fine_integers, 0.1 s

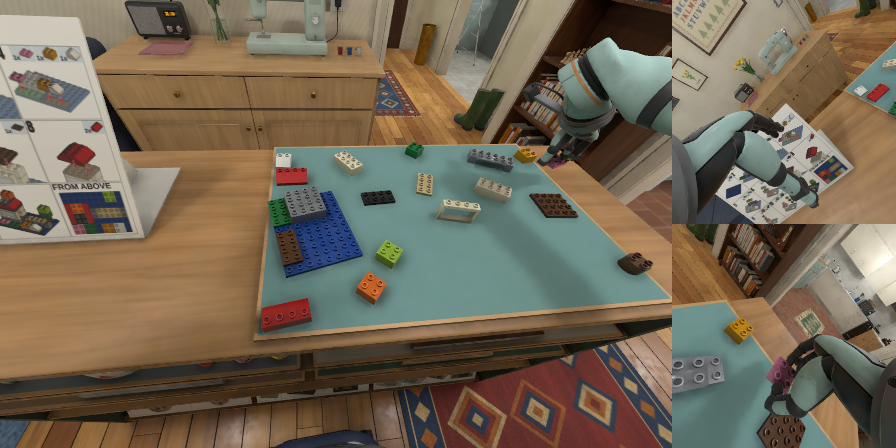R 601 -533 59, 0 0 -100, 14 -99 0, 13, tips 14 21 90, 15 57 91, 5 37 56. L 503 276 333, 0 0 -100, -100 0 0, 81, tips 13 10 103, 18 -89 104, 3 -90 105. Base. Head -9 32. Camera 249 -14 349, 63 -13 -77, -14 -99 5
60059,-53344,5860,-31314,-2177,-28,1303,1430,2130,9040,1486,5722,9080,496,3663,5605,50344,27603,33252,22214,-22192,-23,8060,1270,1031,10332,1783,-8903,10426,347,-8952,10525,0,0,0,-1490,5511

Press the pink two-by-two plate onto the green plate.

59981,-50457,7321,-31206,-3337,-18,0,1461,2421,8931,1521,5469,9002,494,3664,5594,50343,27616,33246,22209,-22189,-10,8060,1270,1031,10332,1783,-8903,10426,347,-8952,10525,-2,13,4,-1487,5507
